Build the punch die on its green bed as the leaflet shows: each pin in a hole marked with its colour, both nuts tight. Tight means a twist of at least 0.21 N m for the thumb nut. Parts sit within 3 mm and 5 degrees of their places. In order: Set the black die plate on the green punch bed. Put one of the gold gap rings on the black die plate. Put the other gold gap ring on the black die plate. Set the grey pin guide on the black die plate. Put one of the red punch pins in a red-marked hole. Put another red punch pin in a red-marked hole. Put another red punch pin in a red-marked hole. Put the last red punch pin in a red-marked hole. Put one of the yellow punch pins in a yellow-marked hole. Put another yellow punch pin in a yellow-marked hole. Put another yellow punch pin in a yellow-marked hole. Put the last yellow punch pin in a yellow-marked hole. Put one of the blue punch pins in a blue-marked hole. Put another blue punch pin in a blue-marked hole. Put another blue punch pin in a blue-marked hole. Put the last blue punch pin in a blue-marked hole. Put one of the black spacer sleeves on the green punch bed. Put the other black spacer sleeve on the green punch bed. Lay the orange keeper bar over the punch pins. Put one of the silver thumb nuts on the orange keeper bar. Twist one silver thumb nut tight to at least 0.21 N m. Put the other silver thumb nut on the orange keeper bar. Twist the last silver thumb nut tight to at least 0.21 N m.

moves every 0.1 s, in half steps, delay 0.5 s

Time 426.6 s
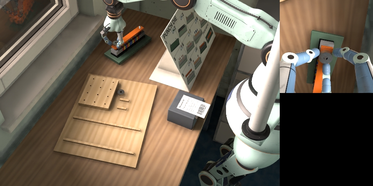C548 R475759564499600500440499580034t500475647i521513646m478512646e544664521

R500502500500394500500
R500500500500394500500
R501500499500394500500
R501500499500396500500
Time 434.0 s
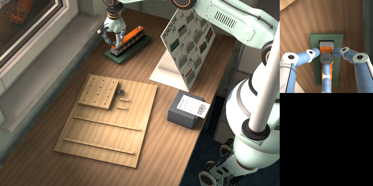C548 R475759563499600500456500590033t500475647i521512647m479512647e544664521

R500500500500394500500
R500500500500394500500
R500500500500396500500
R500500500500396500500
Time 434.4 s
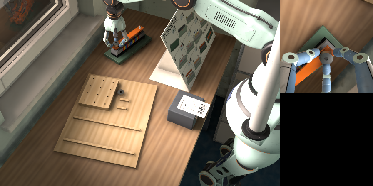C548 R475759563500600500405500532033t500475647i521512647m479512647e544664521

R500500500500396500500
R500500500500394500500
R500500500500394500500
R500500500500396500500
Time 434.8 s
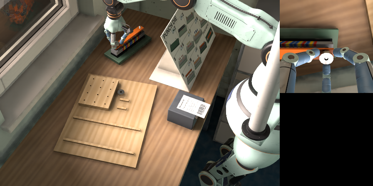C548 R475759564500600500411500455033t500475647i521512647m479512647e544664521

R500500500500396500500
R500500500500396500500
R500500500500394500500
R500500500500402500500
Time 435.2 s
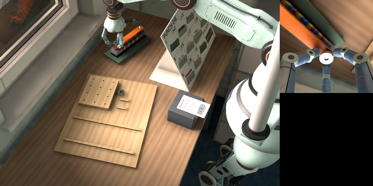C548 R475759564500600500469500405033t500475647i521512647m479512647e544664521

R500500500500438500500
R500500500500478500500
hold
hold
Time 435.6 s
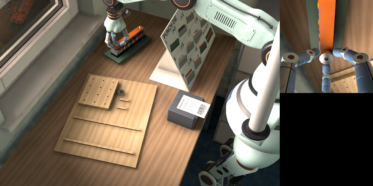C548 R475759564500600500545500411033t500475647i521512647m479512647e544664521

R500500500500502500500t500505500i496498500m504498500
R500500500500504500500
R500500500500506500500t500505500i496498500m504497500
R500500500500512500500t500503500m504497500
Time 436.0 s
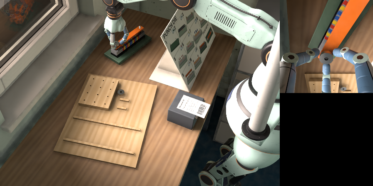C548 R475759563500600501574500433033t500475647i521512647m479512647e544664521

R500500500500546500500t500503499i497498499m503498499
R499500499500584500500t500508496i490494495m509494495
R500500500500602500500t500513494i484491492m514491492
R500500500500604500500t500515493i481490490m516489490
R500500500500606500500i481491490
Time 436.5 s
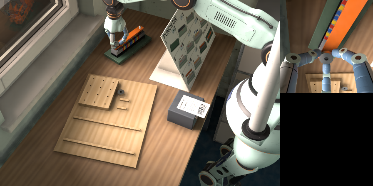C548 R475759564500600501573501431027t500479647i519511647m482511647e544664521

R499500499500606500500
R499498499500604500500m515489491
R499498499500606500500
R499500499500604500500
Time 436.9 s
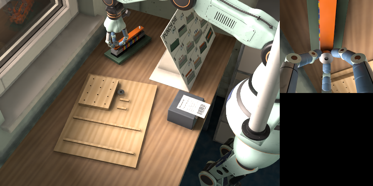C548 R475759563500600500529500404024t500480647i518510646m484511646e544664521

R499500499500604500500
R499498499500604500500
R499498499500604500500
R499500499500604500500
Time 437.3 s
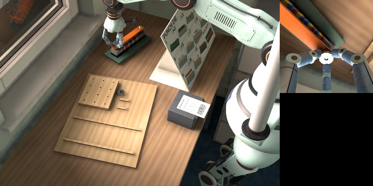C548 R475759563500600500452500412023t500481646i518510646m484510646e544664521

R499500499500606500500
R499498499500606500500
R497498500500604500500
R497500500500606500500
